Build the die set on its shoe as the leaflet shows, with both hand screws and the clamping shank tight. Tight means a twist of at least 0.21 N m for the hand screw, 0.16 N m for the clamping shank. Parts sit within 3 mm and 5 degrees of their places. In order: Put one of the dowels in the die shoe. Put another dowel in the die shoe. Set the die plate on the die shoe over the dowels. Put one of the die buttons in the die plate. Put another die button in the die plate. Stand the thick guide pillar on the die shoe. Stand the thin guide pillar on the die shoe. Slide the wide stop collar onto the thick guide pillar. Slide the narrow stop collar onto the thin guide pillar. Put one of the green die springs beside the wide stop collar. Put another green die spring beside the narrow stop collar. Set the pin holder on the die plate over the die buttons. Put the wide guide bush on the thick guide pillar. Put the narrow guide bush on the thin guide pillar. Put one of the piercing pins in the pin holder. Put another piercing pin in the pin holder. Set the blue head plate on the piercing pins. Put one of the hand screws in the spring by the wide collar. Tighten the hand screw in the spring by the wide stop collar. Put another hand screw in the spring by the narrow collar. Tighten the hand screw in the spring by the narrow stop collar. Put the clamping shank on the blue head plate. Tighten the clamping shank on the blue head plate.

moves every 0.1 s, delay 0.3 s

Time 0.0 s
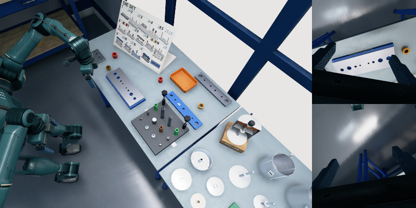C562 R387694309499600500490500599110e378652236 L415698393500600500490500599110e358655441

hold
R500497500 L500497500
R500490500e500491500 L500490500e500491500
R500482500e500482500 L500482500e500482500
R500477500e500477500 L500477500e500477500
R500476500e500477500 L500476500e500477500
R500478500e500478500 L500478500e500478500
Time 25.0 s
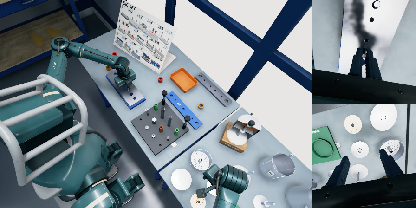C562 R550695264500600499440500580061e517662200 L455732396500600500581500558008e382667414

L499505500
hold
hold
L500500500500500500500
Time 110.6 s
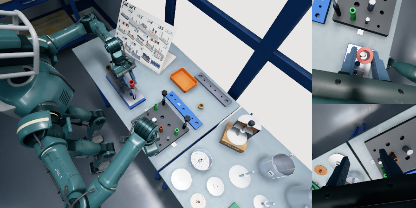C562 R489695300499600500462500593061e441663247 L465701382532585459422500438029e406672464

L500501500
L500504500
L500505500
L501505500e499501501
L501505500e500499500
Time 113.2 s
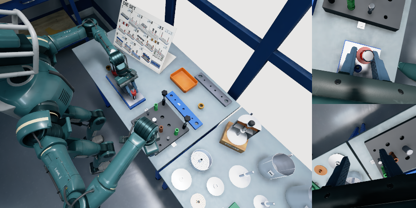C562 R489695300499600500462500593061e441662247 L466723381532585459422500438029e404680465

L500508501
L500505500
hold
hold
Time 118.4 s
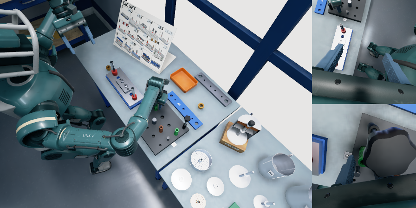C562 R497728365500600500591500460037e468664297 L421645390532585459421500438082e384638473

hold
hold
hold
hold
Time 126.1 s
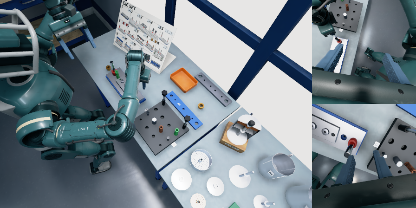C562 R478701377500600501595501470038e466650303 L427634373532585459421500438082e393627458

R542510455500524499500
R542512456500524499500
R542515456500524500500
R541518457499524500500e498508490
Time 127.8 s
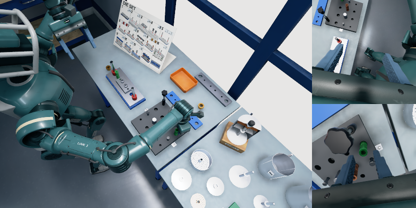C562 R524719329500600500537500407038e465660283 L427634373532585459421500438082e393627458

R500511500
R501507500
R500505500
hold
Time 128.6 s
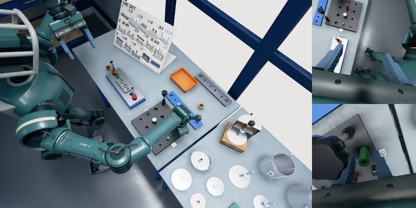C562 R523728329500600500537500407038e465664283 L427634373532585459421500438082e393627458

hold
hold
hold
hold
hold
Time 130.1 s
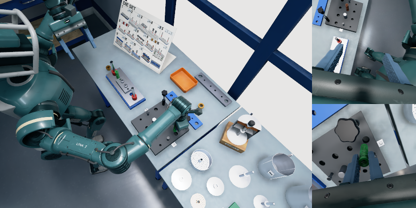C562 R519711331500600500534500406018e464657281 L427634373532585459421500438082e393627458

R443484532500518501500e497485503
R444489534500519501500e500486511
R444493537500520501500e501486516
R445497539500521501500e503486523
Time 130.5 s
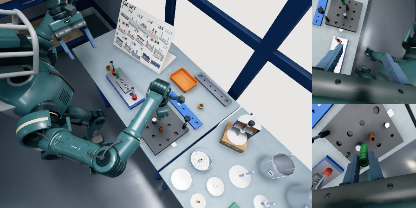C562 R499697342501600500515500401018e460650277 L427634373532585459421500438082e393627458

R447501542500522501500e504485530
R452507545501524501500e504486539
R457514548501528501500e504488546
R470522550501532501500e503492550
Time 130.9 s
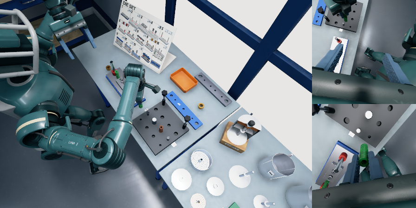C562 R475694357501600499486500401018e461644284 L427634373532585459421500438082e393627458

R484530548501534501500e503500550
R501537540501532501500
R512539529501526501500
R513532517501515500500
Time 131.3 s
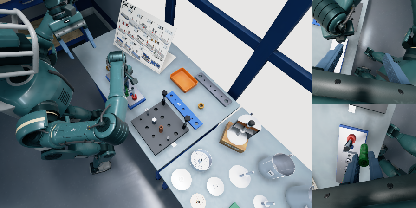C562 R457701379501600500443500418018e462639308 L427634373532585459421500438082e393627458

R508522507500507500500
R504511502
hold
hold
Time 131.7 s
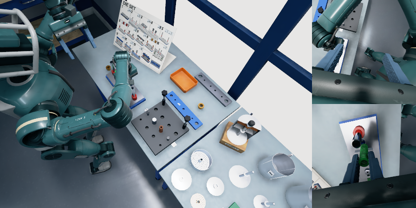C562 R460715390500600500420500439018e464644317 L427634373532585459421500438082e393627458

hold
R500501500
R500502500
R500504500
R500504500
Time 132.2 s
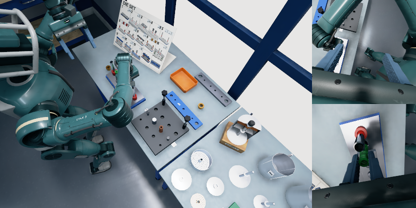C562 R461717390500600500420500440018e464645317 L427634373532585459421500438082e393627458

R499504500
R499504500
R500505500
R500505500
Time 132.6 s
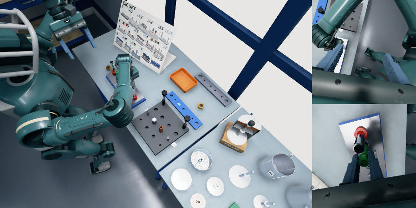C562 R461718390500600500420500440018e464645317 L427634373532585459421500438082e393627458

R500504500
R499504500500500499500
R500504500
R500504500
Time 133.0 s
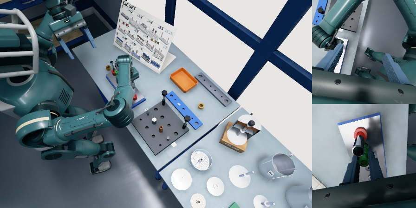C562 R461720390500600500420500440018e465646317 L427634373532585459421500438082e393627458

R500504500
R500505500
R500505500
R500504500
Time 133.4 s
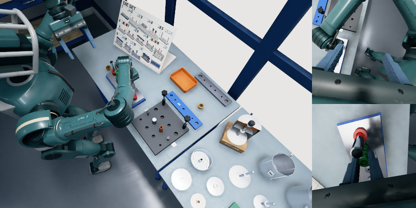C562 R461722390501600499420500440018e465647318 L427634373532585459421500438082e393627458

R500504501
R500504501
R500504500
R500505500
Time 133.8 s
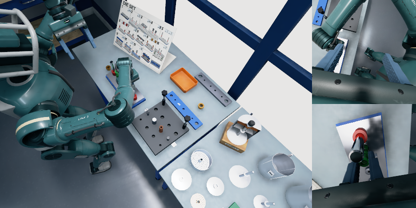C562 R461724390501600499420500440018e465648318 L427634373532585459421500438082e393627458

R500504500
hold
hold
R500500500
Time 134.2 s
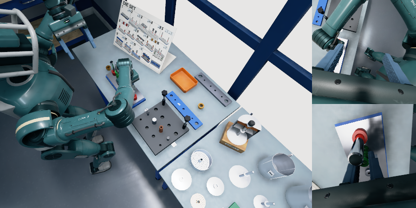C562 R460725390501600499420500440018e465649318 L427634373532585459421500438082e393627458

hold
hold
hold
R500500500500500500514
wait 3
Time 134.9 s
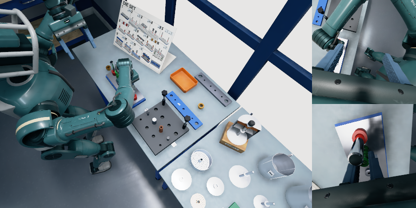C562 R460725390501600499420500440018e465649318 L427634373532585459421500438082e393627458

hold
hold
R500495500
R500486500500500500529
R501470498
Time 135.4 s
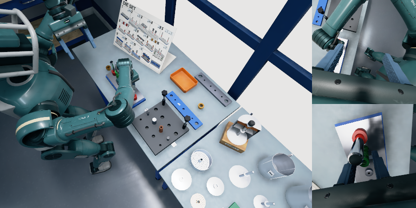C562 R460725390501600499420500440032e465649318 L427634373532585459421500438082e393627458

R504457494
R511454483
R519458469
R526470456
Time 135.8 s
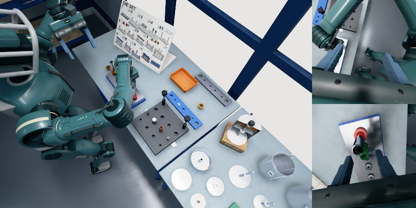C562 R461716389501600500420500440051e464646317 L427634373532585459421500438082e393627458

R531481449
R534489445
R534495444
R534499444e491509456
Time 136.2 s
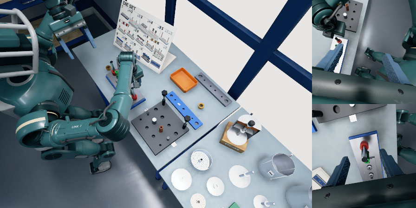C562 R470701375501600500420500440061e463639303 L427634373532585459421500438082e393627458

R534501444e489509460
R534502444e488511463
R534503444e488512467
R535503444
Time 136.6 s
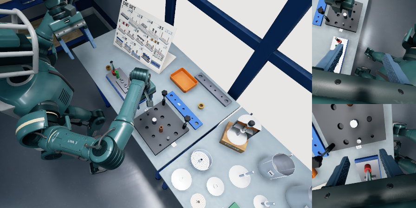C562 R484699351500600500420500440061e460643282 L427634373532585459421500438082e393627458

R534504445
R531505449
R528504454
R520502467
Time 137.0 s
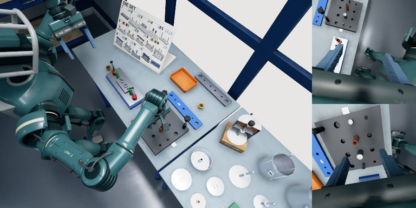C562 R499700327500600500420500440061e455648268 L427634373532585459421500438082e393627458

R512501480
R506500492
R502500498
hold
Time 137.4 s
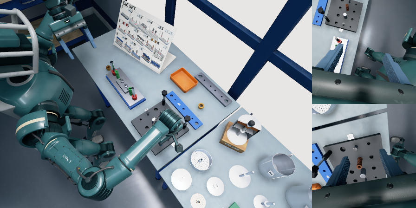C562 R509701309500600500420500440061e452652261 L427634373532585459421500438082e393627458

hold
hold
B500500499
B502497492
B505491480
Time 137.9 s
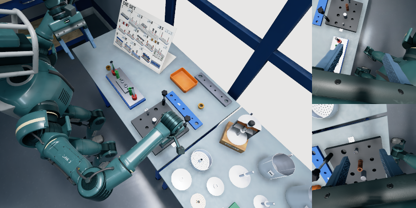C562 R510701308500600499420500440061e452652261 L427634373532585459421500438082e393627458

B508484465
B511478451
B514473440
B515469433
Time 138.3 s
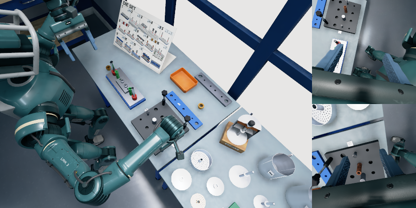C562 R510701298500600499417500445061e450652254 L431634367530585457418500443082e402627453

B516467428
B516466426
B516467427
B515470433
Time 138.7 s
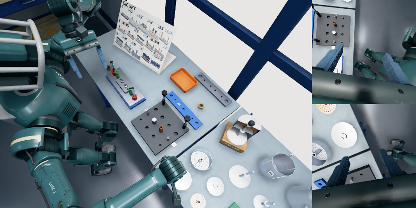C562 R508701265500600499409500460061e442652235 L441634347522585453410500457082e423627440

B513474441
B511478451
B508484463
B505491478
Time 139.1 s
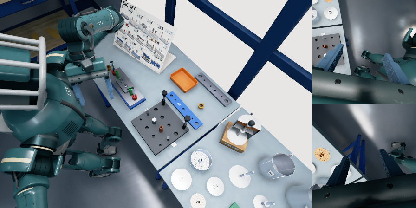C562 R497701225500600500402500480061e426652209 L449634318512586450403500477082e450627413

B503497490
B505498490
B511497478
B519494462
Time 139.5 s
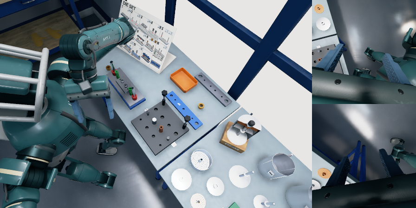C562 R489702207500600500401500489061e415652197 L450634305507586449401500486082e463627396

R501502498500500500500 B526492449
B531490439
B535488431
B536487427
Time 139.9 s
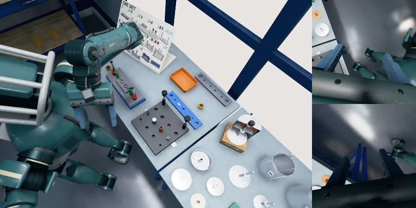C562 R484701197500600499400500497061e411652193 L454634298503585448400500494082e471627389

B536487426
B535488429
B532490435
B528491443
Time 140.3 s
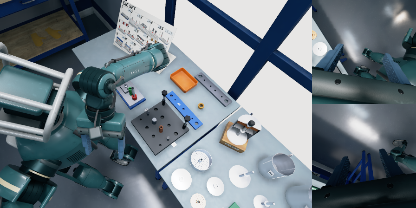C562 R467701167500600499402500521061e393652180 L461634272491585449402500518082e501627354

B523493455
B516495468
B508497482
hold
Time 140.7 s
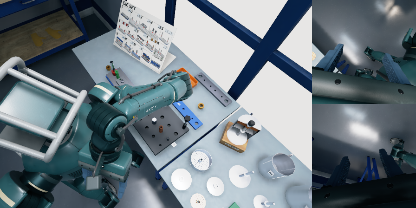C562 R452701150500600500407500536061e382652175 L463634255483585451406500533082e514627332

hold
hold
hold
hold
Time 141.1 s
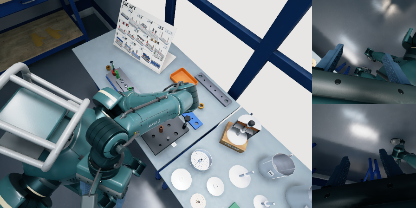C562 R446701146500600500408500540061e377652173 L462634250480585452407500537082e518627322

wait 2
B497501495
B487506482
B474512464
B462518449
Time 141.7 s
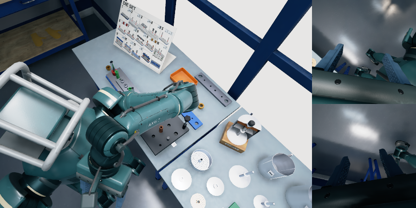C562 R447701146500600499408500540061e377652173 L462634250481585452407500537082e518627322

B456522440
B455523439
B460520445
B470515457
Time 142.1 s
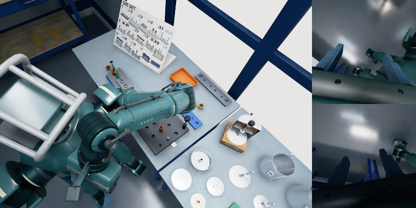C562 R427702153499600500412500548061e360652186 L452634255476585454411500546082e515627321

B482508474
hold
hold
hold
